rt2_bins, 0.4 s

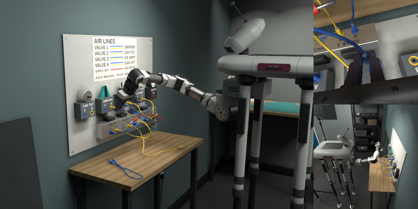R 764 275 1147, 57 -1 -82, 0 100 -1, 14. Base. Camera -270 1587 1491, 50 -84 -19, -86 -51 0

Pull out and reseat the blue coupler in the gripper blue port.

0 90 104 169 129 113 128 255 128 128 128
